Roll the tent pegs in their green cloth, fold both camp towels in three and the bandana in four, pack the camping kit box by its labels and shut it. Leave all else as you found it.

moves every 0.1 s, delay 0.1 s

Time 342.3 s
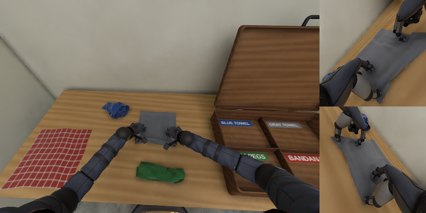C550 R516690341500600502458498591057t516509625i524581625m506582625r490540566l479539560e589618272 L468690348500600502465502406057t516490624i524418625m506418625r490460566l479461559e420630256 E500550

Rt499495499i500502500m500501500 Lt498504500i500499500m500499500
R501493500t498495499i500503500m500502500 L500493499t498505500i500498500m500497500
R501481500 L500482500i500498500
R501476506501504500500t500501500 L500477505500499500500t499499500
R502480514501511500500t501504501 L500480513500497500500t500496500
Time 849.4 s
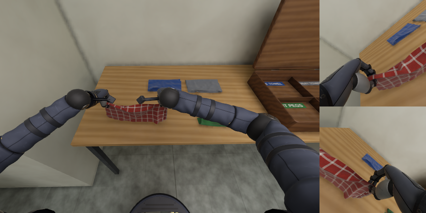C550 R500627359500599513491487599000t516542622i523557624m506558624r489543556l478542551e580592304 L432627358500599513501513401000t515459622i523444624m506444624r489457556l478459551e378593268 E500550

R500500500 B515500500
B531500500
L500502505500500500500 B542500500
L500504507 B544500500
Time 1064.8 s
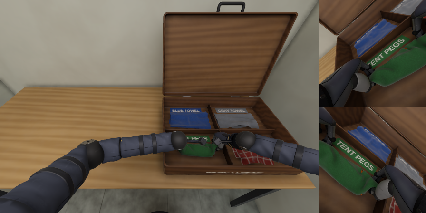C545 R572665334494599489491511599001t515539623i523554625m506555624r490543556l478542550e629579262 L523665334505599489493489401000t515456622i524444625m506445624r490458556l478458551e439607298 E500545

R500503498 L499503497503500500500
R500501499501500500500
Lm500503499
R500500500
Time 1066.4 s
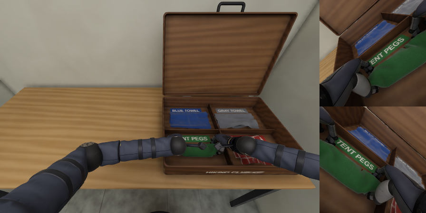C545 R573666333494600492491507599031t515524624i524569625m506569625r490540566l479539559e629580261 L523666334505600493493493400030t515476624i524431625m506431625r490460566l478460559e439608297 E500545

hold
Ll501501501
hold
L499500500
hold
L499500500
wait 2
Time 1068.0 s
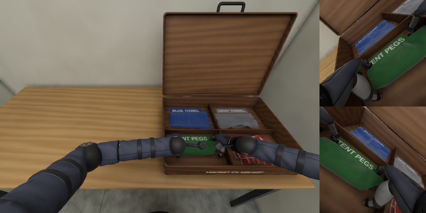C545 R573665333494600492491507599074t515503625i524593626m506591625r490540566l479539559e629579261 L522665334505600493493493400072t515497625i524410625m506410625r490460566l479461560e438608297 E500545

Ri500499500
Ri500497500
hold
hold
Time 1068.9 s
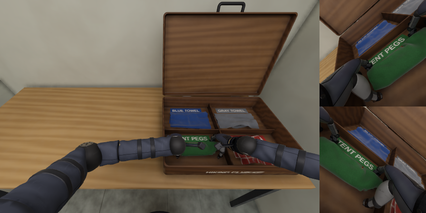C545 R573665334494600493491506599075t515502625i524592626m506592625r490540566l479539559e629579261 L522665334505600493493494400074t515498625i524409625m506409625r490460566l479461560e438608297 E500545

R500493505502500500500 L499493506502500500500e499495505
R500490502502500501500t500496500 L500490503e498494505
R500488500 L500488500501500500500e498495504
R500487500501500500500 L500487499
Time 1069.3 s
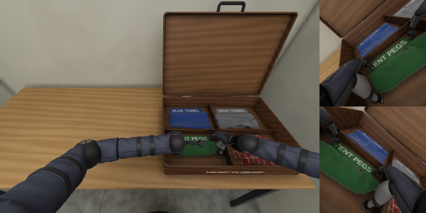C545 R573661335493600496491504600090t515494625i524599625m506599625r490540566l479539559e630578260 L522661336505600495493496400090t515506624i524401625m506401625r490460566l479461560e438606299 E500545

R500485500 L500485500501500500500
R500482500 L500482501
R500480500 L500480500
R500480500 L500480499
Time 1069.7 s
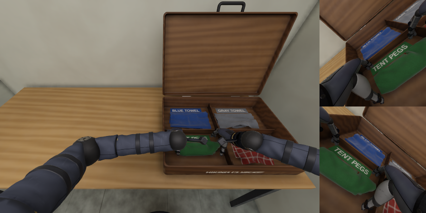C545 R573654335493600496491503600090t515494625i524599625m506599625r490540566l479539559e631575259 L522654336505600496493497400090t515506624i524401625m506401625r490460566l479461560e437603300 E500545

R500480501 L500480501
R500481502 L500481502
R500481502 L500482502e500491506
R500481502 L500481501e500490507
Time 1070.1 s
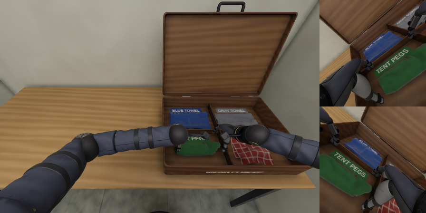C545 R573645336493600496491503600090t515494625i524599625m506599625r490540566l479539559e632571258 L522645336505600496493497400090t515506624i524401625m506401625r490460566l479461560e437600303 E500545

R500481502 L500481501
R499483501 L500483502
R499489501 L500489501
hold
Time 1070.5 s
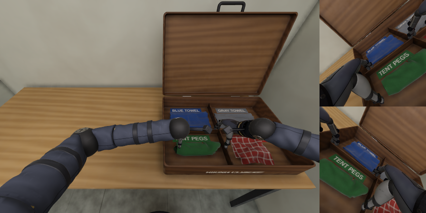C545 R573638337493600496491503600090t515494625i524599625m506599625r490540566l479539559e633569257 L522638337505600496493497400090t515506624i524401625m506401625r490460566l479461560e437597305 E500545

R500500500
L500500500
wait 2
E493491
E472468
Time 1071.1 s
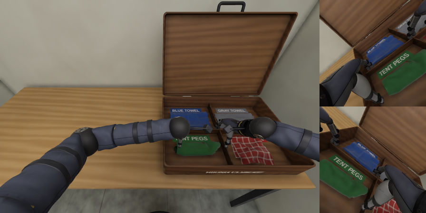C545 R573638337493600496491503600090t515494625i524599625m506599625r490540566l479539559e633569258 L521638337505600496493497400090t515506624i524401625m506401625r490460566l479461560e437597304 E500545

E448441
E433426
E438432
E460456
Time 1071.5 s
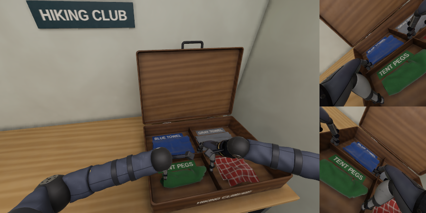C529 R545644349494600495468503595090t515494625i524599625m506599625r490540566l479539559e622575287 L495644337506600498517497402090t515506624i524401625m506401625r490460566l479461560e421603285 E486529

hold
hold
hold
hold
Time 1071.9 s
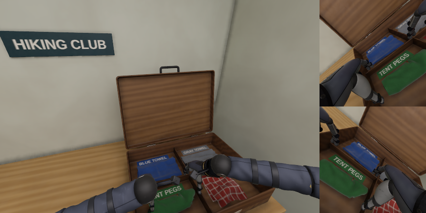C525 R537646352495600494461503592090t515494625i524599625m506599625r490540566l479539559e618577295 L488646337506600498524497403090t515506624i524401625m506401625r490460566l479461560e417605280 E482525

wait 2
R499483507502501500500t500505500i500494500m500494500e500493502 L495486500501500500500
R498467514503501500500t500511500i500488500m500488500 L490472499502500500500
R498461516503501500500t500511500i500489500m500488500 L488467498502500500500
R497463516503501500500t500510500i500489500m500488500 L486470498502500501500
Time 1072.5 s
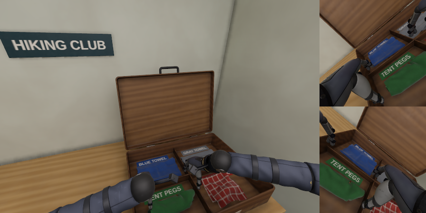C525 R536637356495600497462501593073t515502625i524590626m506591625r490540566l479539559e618574296 L485638336506600500524499403090t515506624i524401625m506401625r490460566l479461560e414602280 E482525

R497464520504501500500t500510500i500495500m500495500 L481480495
R497465524504501501500i500496500m500495500 L475491491e476494491
R497466526503501501500t500502500i500496500m500496500 L472496489e472496487
R496466525503501500500t500498500i500500499m501500500 L471496489e473497485
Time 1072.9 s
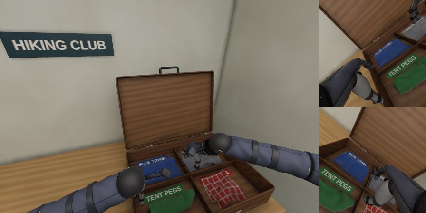C525 R535621366494600503464495593054t515513625i524582626m506582625r490540566l479539559e615572299 L476631334505600502524500403090t515506624i524401625m506401625r490460566l479461560e404599277 E482525

R496465525503501500500t500503500i500498500m500498500r500500499 L472496489e474497484
R497466525503501500500t500502499m500499500r500500499 L472496489
R497466525504501500500i500498500m500498500 L472497489
R497466525504501500500t500507499i500495499m500495499r500500498l500500498 L472497489
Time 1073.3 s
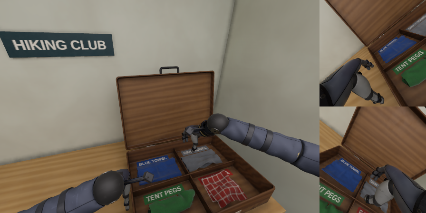C525 R534606377494600507465491593051t515514624i524580626m506580625r490540566l479539559e611570305 L463629329505600502524500403090t515506624i524401625m506401625r490460566l479461560e393598269 E482525

R496466525503501501500t499500500i500499500m500499500r500500501l500499500e486491515 L472496489
R496466525503501501500t500499500m500501500r500500501l500500501e487489514 L472496489
R497466525504501500500 L472496489
R497466525504501500500i500501500 L471497489e477491475
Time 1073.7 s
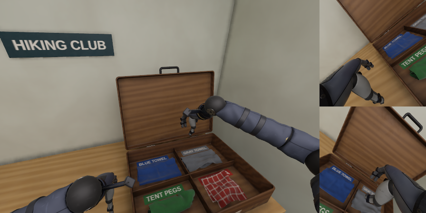C525 R532591388493599512467487593048t515515624i524579625m506579625r490540566l479539559e604566312 L451627324505600501524500403090t515506624i524401625m506401625r490460566l479461560e383595260 E482525

R496464526503501500500 L471498488
R496463526503501500500 L471501486
R495463527503501501500 L471503486
R495463528503501501500 L471503486
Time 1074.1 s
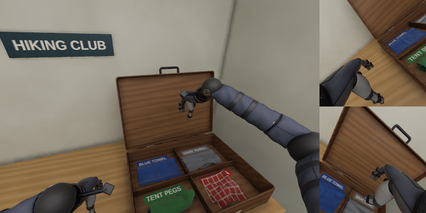C525 R531576400493598516468483593050t515515624i524579625m506579625r490540566l478539560e595561319 L438628319505600501524500403090t515506624i524401625m506401625r490460566l479461560e374592247 E482525

R495463528504501500500 L471502486
R495463527504501500500 L471502486
R495462527503501500500 L472502486
R495462527503502500500 L471502486
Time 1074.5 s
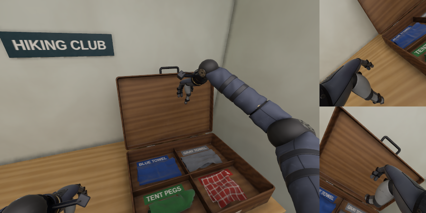C525 R528559413492598520469478593050t515515624i524579625m506579625r490540566l478539560e582553325 L426628312505600501524500403090t515506624i524401625m506401625r490460566l479461560e367588233 E482525

R495463527504502501500 L471502486
R495465526504501501500 L473502487
R497478516 L484501492
L495500497
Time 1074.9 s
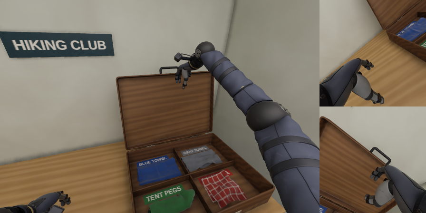C525 R526544424491597524471475592050t515515624i524579625m506579625r490540566l478539560e567543328 L414629307505600501524500403090t515506624i524401625m506401625r490460566l479461560e364583220 E482525

hold
hold
hold
hold
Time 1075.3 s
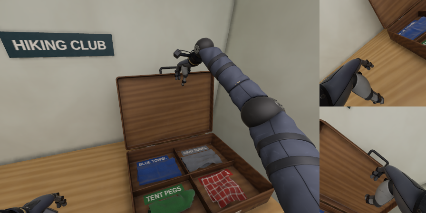C525 R526543424492597525471474592050t515515624i524579625m506579625r490540566l478539560e567543328 L413629306505600501524500403090t515506624i524401625m506401625r490460566l479461560e363582220 E482525

R498499499
hold
R500500500
hold
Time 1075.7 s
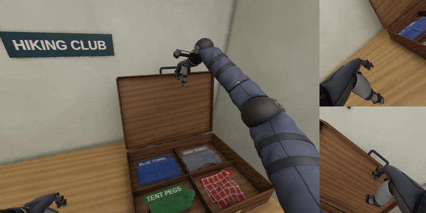C525 R526543424492597525471474592050t515515624i524579625m506579625r490540566l478539560e567543328 L413629307505600501524500403090t515506624i524401625m506401625r490460566l479461560e364582220 E482525

hold
hold
R499498499 L500499500e499495501
R500493499e501491499 L500493500e499489500
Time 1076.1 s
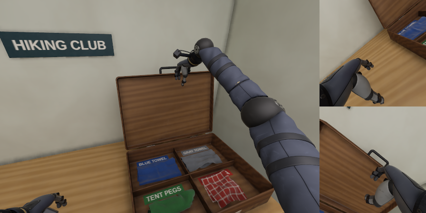C525 R526543424492597525471474592050t515515624i524579625m506579625r490540566l478539560e567543328 L414629307505600501524500403090t515506624i524401625m506401625r490460566l479461560e364582220 E482525

R501486500e501484499 L500485500e499484499
R501479500e499479500 L500479499e500481499
R500474499e497476500 L500475499e500478499
R500473499e497475500 L500474500e500477500
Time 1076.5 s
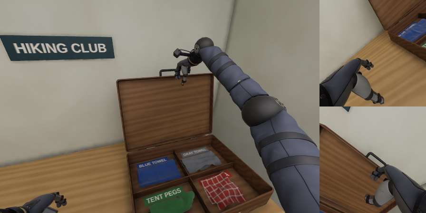C525 R526542424492597525471474592050t515515624i524579625m506579625r490540566l478539560e567540327 L413628307505600501524500403090t515506624i524401625m506401625r490460566l479461560e363580220 E482525

R500476500e498477500 L500476500e500477500
R500479500e500479500 L500479500e500478500
R500481500e501480500 L500480500e500480499
R501480500e501480500 L500480500e500480499
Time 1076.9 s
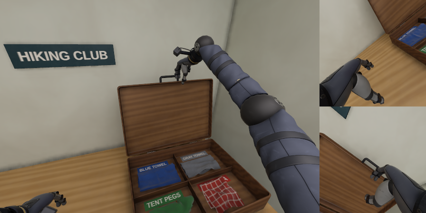C525 R526541424492597525471474592050t515515624i524579625m506579625r490540566l478539560e567540327 L413628307505600501524500403090t515506624i524401625m506401625r490460566l479461560e363580220 E482525

R500479500e500479500 L500479500e500479500
R500479500e500479500 L500479500e500478500
R500480500e501480500 L500480500e500478499
R500485500e504483500 L500485500e500480499
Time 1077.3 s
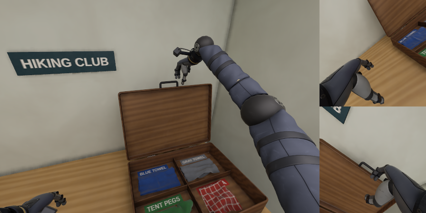C525 R526542424492597525471474592050t515515624i524579625m506579625r490540566l478539560e567540328 L413628307505600501524500403090t515506624i524401625m506401625r490460566l479461560e363580221 E482525

R500492500e503490500 L500492500
hold
R500500500
hold
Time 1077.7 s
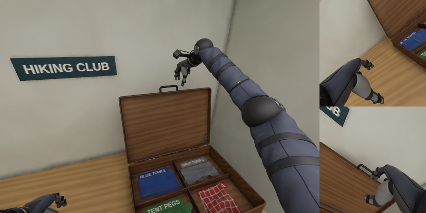C525 R526544424492597525471474592050t515515624i524579625m506579625r490540566l478539560e567542328 L413630307505600501524500403090t515506624i524401625m506401625r490460566l479461560e363581221 E482525

hold
hold
B505500500
B516500500
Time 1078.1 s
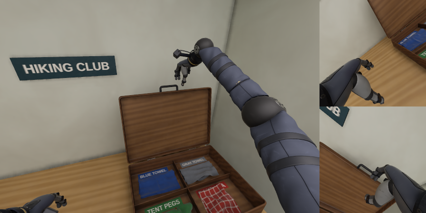C525 R526543424492597525471474592050t515515624i524579625m506579625r490540566l478539560e568542328 L413629307505600501524500403090t515506624i524401625m506401625r490460566l479461560e363581222 E482525

B531500503
B543501508
B549501510
B549501508
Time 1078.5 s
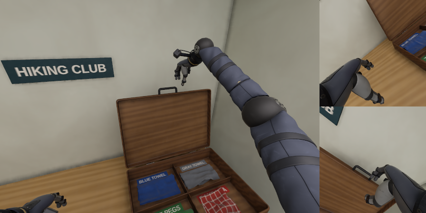C525 R526543424491596525471473592050t515515624i524579625m506579625r490540566l478539560e566542331 L413629307504600502524501403090t515506624i524401625m506401625r490460566l479461560e362581224 E482525

B544501507
B534502506
B519502505
hold
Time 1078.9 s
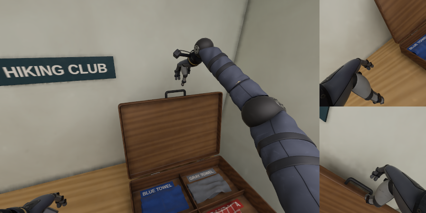C525 R526544424492597524471474592050t515515624i524579625m506579625r490540566l478539560e568542326 L414630306505600501524499403090t515506624i524401625m506401625r490460566l479461560e364581219 E482525

hold
hold
hold
hold
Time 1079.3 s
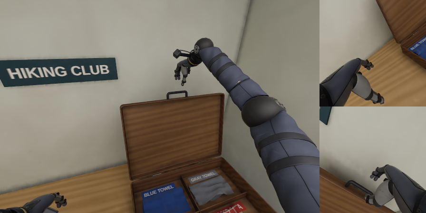C525 R526543424492596525471474592050t515515624i524579625m506579625r490540566l478539560e567542329 L413629307505600502524500403090t515506624i524401625m506401625r490460566l479461560e363581222 E482525

hold
hold
hold
hold
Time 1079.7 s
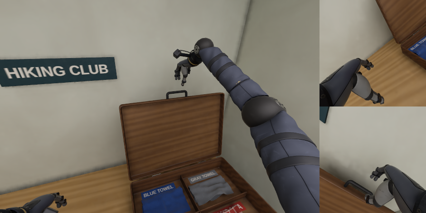C525 R526544424492597525471474592050t515515624i524579625m506579625r490540566l478539560e568542327 L413629306505600501524500403090t515506624i524401625m506401625r490460566l479461560e363581220 E482525

hold
R499506504 B500500500
R497512507
R496514507
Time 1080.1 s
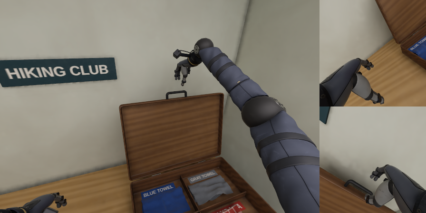C525 R526545425492597525471474592050t515515624i524579625m506579625r490540566l478539560e567543328 L413629307505600501524500403090t515506624i524401625m506401625r490460566l479461560e363581221 E482525

R497512506500499500500
R497512506
R497512506
R498514506
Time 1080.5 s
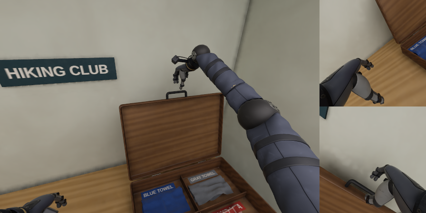C525 R524550428492597524470474592050t515515624i524579625m506579625r490540566l478539560e565546329 L413629307505600501524500403090t515506624i524401625m506401625r490460566l479461560e363581221 E482525

R498516505
R498517504
R499517504
R500517504
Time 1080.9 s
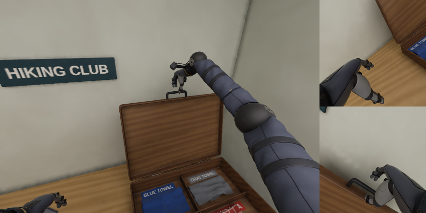C525 R523558430492597525470474592050t515515624i524579625m506579625r490540566l478539560e565550329 L413629307505600501524500403090t515506624i524401625m506401625r490460566l479461560e363581220 E482525

R499515504
R499510502
hold
hold
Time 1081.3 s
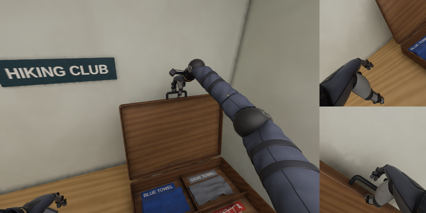C525 R523563432492597525470474592050t515515624i524579625m506579625r490540566l478539560e565552330 L413629307505600501524500403090t515506624i524401625m506401625r490460566l479461560e363581220 E482525

hold
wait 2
R501500501
hold
hold
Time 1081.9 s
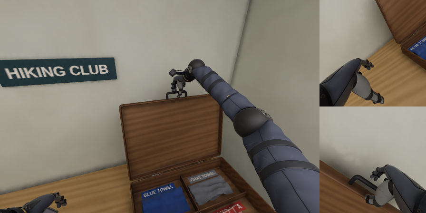C525 R523563432492597525470474592050t515515624i524579625m506579625r490540566l478539560e565552330 L413629307505600501524500403090t515506624i524401625m506401625r490460566l479461560e363581220 E482525

hold
Rt500505500i500495500m500495500
hold
Ri500495500m500495500
Rt500504500i500495500m500496500
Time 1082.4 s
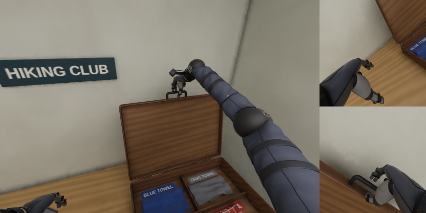C525 R523563432492597525470474592040t515519624i524575625m506574625r490540566l478539560e565552330 L413629307505600501524500403090t515506624i524401625m506401625r490460566l479461560e363581220 E482525

Ri500495500m500496500
Rt500503500i500495500m500496500
Rt500503500i500495500m500496500
Rt500503500i500495500m500496500
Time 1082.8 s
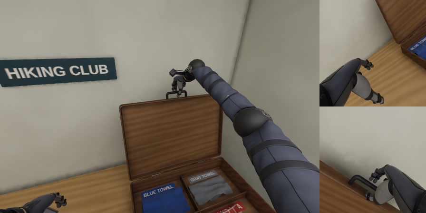C525 R523563432492597525470474592031t515523624i524568625m506569625r490540566l478539560e565552330 L413629307505600501524500403090t515506624i524401625m506401625r490460566l479461560e363581220 E482525

Rt500503500i500495500m500496500
Rt500503500i500495500m500496500
Rt500504500i500495500m500496500
Ri500495500m500496500
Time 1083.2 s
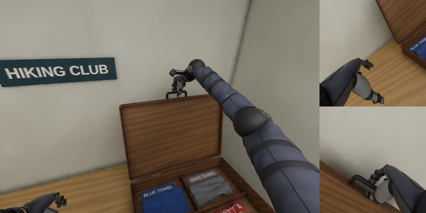C525 R523563432492597525470474592022t515526624i524562625m506564625r490540566l478539560e565552330 L413629307505600501524500403090t515506624i524401625m506401625r490460566l479461560e363581220 E482525

Rt500504500i500495500m500496500
Rt499504500i500495500m500496500
Rt499504500i500494500m500496500
Rt500504500i500494500m500495500
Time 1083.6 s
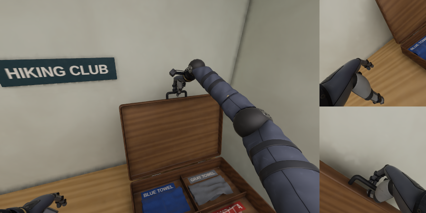C525 R523563432492597525470474592011t515531624i524555626m506559625r490540566l478539560e565552330 L413629307505600501524500403090t515506624i524401625m506401625r490460566l479461560e363581220 E482525

Rt500504500i500495499m500495500
Rt500504500i499498499m500495500
Rt500499500m500495500
Rt501507498i499496499m500498499
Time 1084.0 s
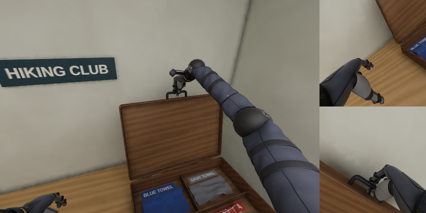C525 R523563432492597525470474592005t515533625i524553626m506553625r490540566l478539560e565552330 L413629307505600501524500403090t515506624i524401625m506401625r490460566l479461560e363581220 E482525

Rt502520493i498489496m499493495r500500498l500500498
Rt504531486i496483493m499488492r500500497l501500497
Rt504533484i495483492m499487492r500500497
R500497499i493483492r500500497l501501497
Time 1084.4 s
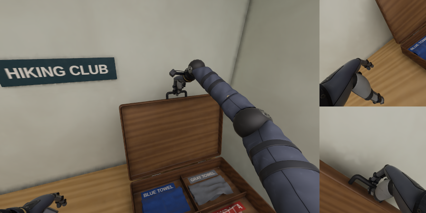C525 R523564432492597524470474592000t516537623i526550625m507550623r490540563l479539557e565552330 L413629307505600501524500403090t515506624i524401625m506401625r490460566l479461560e363581220 E482525

Rm498490494r500500497
R500497499t504530486i494483492r500500497l500500498
R501498497r500500497l500500498
R504496487
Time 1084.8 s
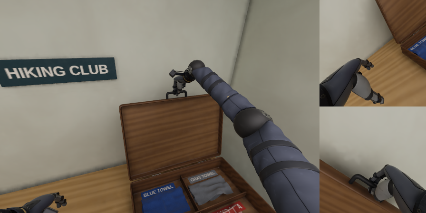C525 R523564431492597525470474592000t515539623i524551625m506550623r490540560l479540554e566553330 L413629307505600501524500403090t515506624i524401625m506401625r490460566l479461560e363581220 E482525

R508493477501500500500t504528486i495481490r500501497l500501498
R510492471e535505490
R510492469501500500500e533502489
R510492470r500501499l500501498
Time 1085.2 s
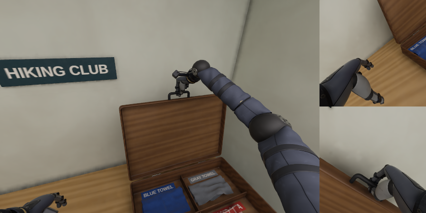C525 R526562421492596526471472592000t515540622i523551625m506549623r490541557l479541552e580555326 L413629307505600501524500403090t515506624i524401625m506401625r490460566l479461560e363581220 E482525

R509493471501499500500
R509493472
R510493471500499501500t503527487i495482492m499491495r499501499
R510493470501500501500
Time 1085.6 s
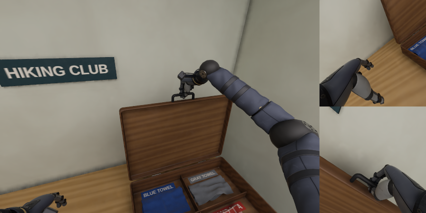C525 R530561409491596527470471591000t515540623i524550625m507548623r490542556l478542551e592557320 L413629306505600501524500403090t515506624i524401625m506401625r490460566l479461560e363581220 E482525

R510494470
R510495470
R509496470500499500500
R509496471501499500500
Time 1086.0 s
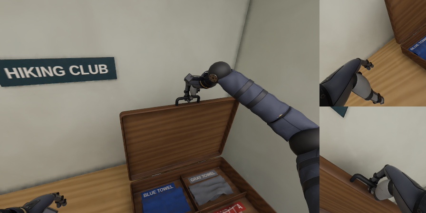C525 R534561397491595529471470591000t516538623i524550625m508548623r490542556l478542551e601559314 L413629306505600501524500403090t515506624i524401625m506401625r490460566l479461560e363581220 E482525

R510497470t503529485i494483491m498493495r500501500
R510498470501500500500
R510498470e520499481
R510499470e520499480
